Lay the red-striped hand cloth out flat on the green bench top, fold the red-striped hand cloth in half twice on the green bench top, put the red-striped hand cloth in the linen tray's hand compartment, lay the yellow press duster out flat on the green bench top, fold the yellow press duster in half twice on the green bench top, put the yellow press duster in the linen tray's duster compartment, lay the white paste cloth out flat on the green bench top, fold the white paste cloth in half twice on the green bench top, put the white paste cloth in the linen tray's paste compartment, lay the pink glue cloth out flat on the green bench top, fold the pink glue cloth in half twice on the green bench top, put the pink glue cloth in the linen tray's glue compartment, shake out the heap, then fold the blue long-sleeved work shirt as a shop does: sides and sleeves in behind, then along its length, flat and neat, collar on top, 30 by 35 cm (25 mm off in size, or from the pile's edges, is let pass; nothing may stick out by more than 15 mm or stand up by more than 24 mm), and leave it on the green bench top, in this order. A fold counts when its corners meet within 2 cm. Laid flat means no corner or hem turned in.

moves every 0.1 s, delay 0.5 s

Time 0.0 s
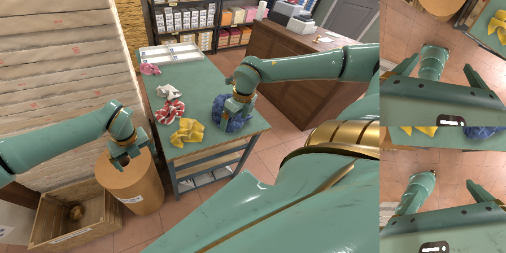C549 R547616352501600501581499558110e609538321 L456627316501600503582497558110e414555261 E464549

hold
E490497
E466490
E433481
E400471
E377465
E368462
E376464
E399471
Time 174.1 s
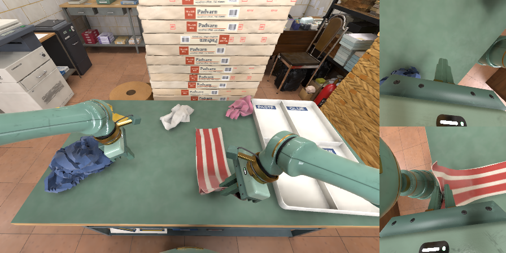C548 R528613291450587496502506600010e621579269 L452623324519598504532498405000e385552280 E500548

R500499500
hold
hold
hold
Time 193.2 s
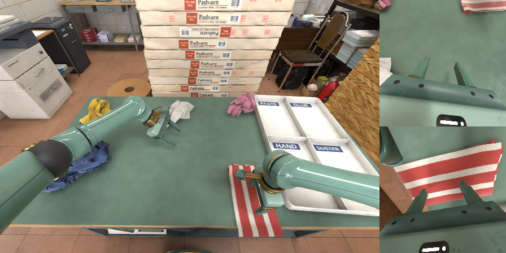C548 R561643293500600501501499600080e626577263 L493636356568573492472516406060e423580294 E500548

R500499500
hold
hold
hold
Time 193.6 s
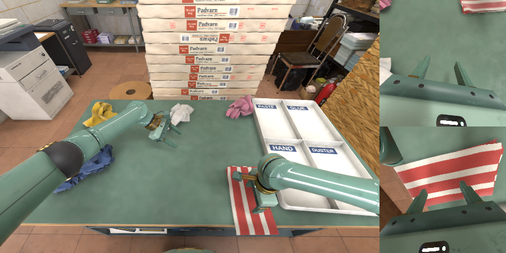C548 R560651295500600501502499600080e624580263 L493644358568573492472516406060e429582295 E500548

hold
R501499484506500501495
R501499469512500502490
R501499462514499503500
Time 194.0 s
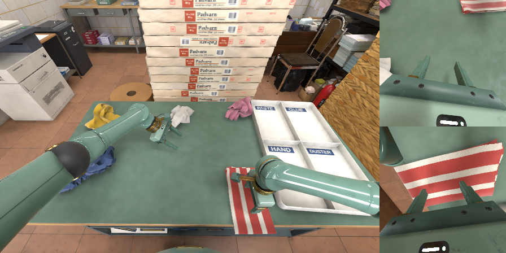C548 R560654296500600501501499600080e623581263 L493647358568573492472516406060e432583295 E500548

R500499462514499503495
R499499462514500503500
R499500464514500503500
R499504476514499503500
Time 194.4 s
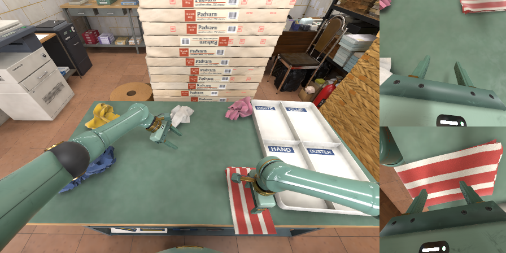C548 R561654293499600504501496600075e624581261 L493647358568573492472516406060e432582295 E500548

R500509490514499503500
R500512497515499502500
R500512498515498502500
R500511498514498502500
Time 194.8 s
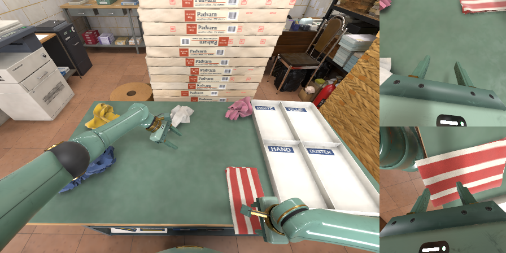C548 R561654278495597525501475597065e631579247 L493646359568573492472516406060e432582295 E500548

R500510497514499502500
R500510496515499502500
R500510497514499502500 L500500500
R500507504508499501500
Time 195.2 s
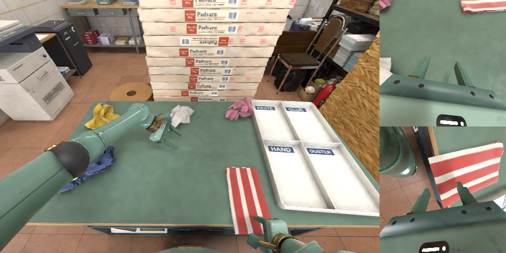C548 R561657271491589544502456590065e632580238 L493647359568573492472516406060e432582295 E500548

R500503511503499500500
R500500516
R500500516
R500500516
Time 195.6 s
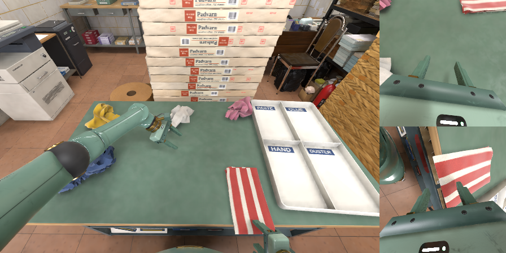C548 R561662270487578562502438579065e631583232 L493646359568573492472516406060e432582295 E500548

R500501515
R500500510
R500500503
Re500499504
